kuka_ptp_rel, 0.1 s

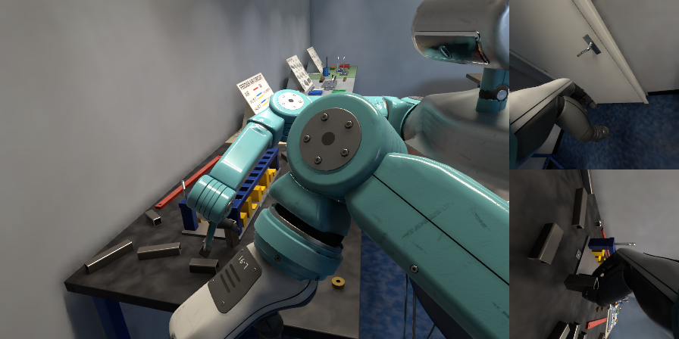R joints 111 3 -118 66 -99 113 -92, 548 -179 75, -47 -44 -76, 69 -73 0, 8, tips 16 31 124, 17 65 125, 6 44 69. L joints 109 60 -70 116 -112 101 -111, 519 305 223, 0 0 -100, -93 -36 0, 28, tips 15 -17 124, 15 -76 125, 6 -43 75. Torso joints 230. Base. Camera 484 491 502, -1 -92 -39, -100 5 -8

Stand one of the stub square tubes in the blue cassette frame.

R: PTP_REL {A1 3.72, A2 0.70, A3 -0.33, A4 2.57, A5 1.28, A6 -0.28, A7 -0.46}
R: GRIP(0.0)
R: SET_middle({middle_x 0.0, middle_y 0.0, middle_z -1.0})
L: PTP_REL {A1 0.03, A2 -0.07, A3 0.00, A4 -0.11, A5 0.00, A6 0.02, A7 -0.05}
L: GRIP(27.4)
